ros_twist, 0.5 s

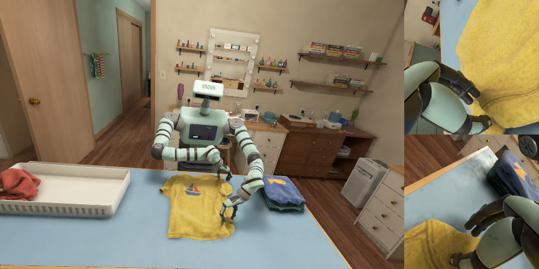R 404 122 843, -1 0 -100, 0 100 0, 35, tips 13 15 104, 18 63 105, 3 63 105. L 696 91 849, 25 0 -97, -17 98 -5, 26, tips 13 -20 104, 18 -59 105, 3 -59 105. Base. Camera 1277 -150 1514, -91 12 -41, 8 99 11

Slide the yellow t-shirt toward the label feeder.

right_twist: {linear: {x: 0.001, y: 0.000, z: -0.051}, angular: {x: 0.00, y: 0.00, z: 0.00}}
right_gripper: {position: 0.035}
right_thumb: {thumb_x: 0.000, thumb_y: 0.000, thumb_z: 0.000}
right_index: {index_x: 0.000, index_y: 0.000, index_z: 0.000}
right_middle: {middle_x: 0.000, middle_y: 0.000, middle_z: 0.000}
left_twist: {linear: {x: -0.001, y: -0.001, z: -0.047}, angular: {x: 0.00, y: 0.00, z: 0.00}}
left_gripper: {position: 0.027}
left_thumb: {thumb_x: 0.000, thumb_y: 0.000, thumb_z: 0.000}
left_index: {index_x: 0.000, index_y: 0.000, index_z: 0.000}
left_middle: {middle_x: 0.000, middle_y: 0.000, middle_z: 0.000}
cmd_vel: {linear: {x: 0.000, y: 0.000}, angular: {z: 0.000}}
